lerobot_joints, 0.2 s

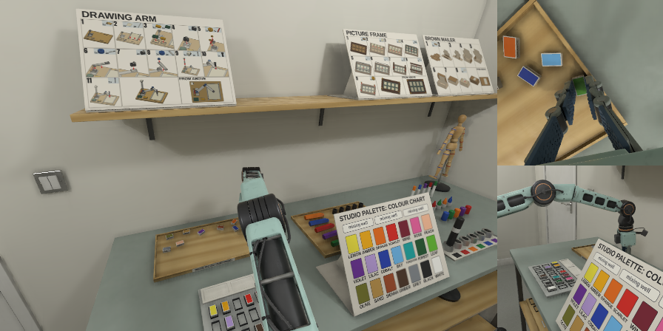R joints 7 67 -17 40 16 68 4, 732 -156 36, 10 -4 -99, -36 -93 0, 18. Torso joints 343. Base. Camera 8 105 666, 87 -30 -39, -33 -95 0
{"j1.pos": 6.5, "j2.pos": 67.4, "j3.pos": -16.9, "j4.pos": 39.6, "j5.pos": 15.6, "j6.pos": 68.4, "j7.pos": 3.7, "grip.pos": 13, "t1.pos": 343.0, "forward.pos": 0.0, "left.pos": 0.0, "turn_left.pos": 0.0}

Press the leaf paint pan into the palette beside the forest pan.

{"j1.pos": 6.5, "j2.pos": 67.4, "j3.pos": -16.9, "j4.pos": 39.6, "j5.pos": 15.6, "j6.pos": 68.4, "j7.pos": 3.7, "grip.pos": 6, "t1.pos": 342.9, "forward.pos": 0.0, "left.pos": 0.0, "turn_left.pos": 0.0}
